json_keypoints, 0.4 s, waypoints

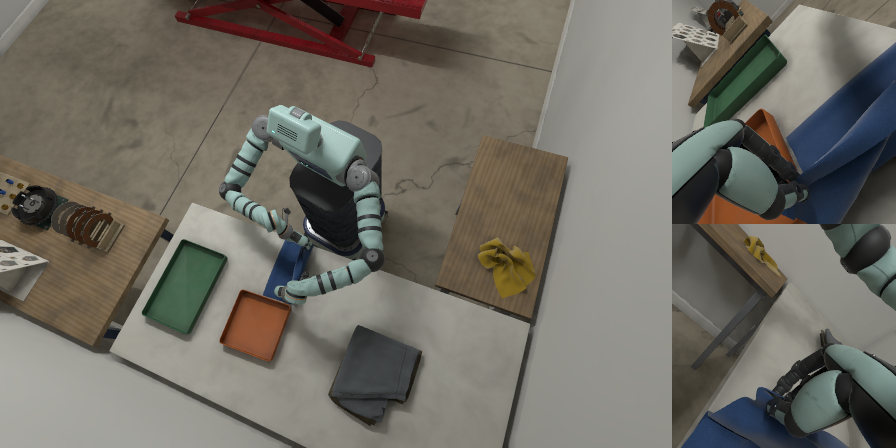R 393 137 96, -1 13 -99, -4 99 13, 0, tips 15 35 102, 17 47 103, 3 40 106. L 598 190 99, -4 9 -99, -38 92 10, 0, tips 15 -26 104, 17 -36 103, 4 -35 104. Base. Camera 639 628 1580, -24 -28 -93, -55 83 -10
{"right": {"points": [393.4, 120.8, 214.5, 393.1, 126.7, 94.2, 392.2, 146.5, 96.8], "thumb": [14.6, 35.5, 101.8], "index": [17.2, 46.8, 102.5], "middle": [3.0, 39.6, 106.0]}, "left": {"points": [603.1, 179.0, 218.6, 594.5, 199.2, 100.2, 602.0, 180.8, 98.2], "thumb": [15.2, -25.8, 103.9], "index": [17.4, -36.0, 103.2], "middle": [3.6, -34.8, 103.7]}, "base": [0.0, 0.0, 0.000]}

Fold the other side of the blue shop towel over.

{"right": {"points": [398.3, 99.9, 207.7, 397.7, 103.9, 87.3, 396.9, 123.7, 89.6], "thumb": [16.9, 59.3, 88.3], "index": [16.8, 35.7, 97.4], "middle": [5.0, 26.2, 98.4]}, "left": {"points": [606.4, 159.7, 209.8, 598.4, 178.8, 91.2, 606.0, 160.4, 89.4], "thumb": [17.1, -57.2, 88.5], "index": [13.9, -17.5, 90.9], "middle": [4.8, -27.4, 97.7]}, "base": [0.1, -0.1, 0.000]}
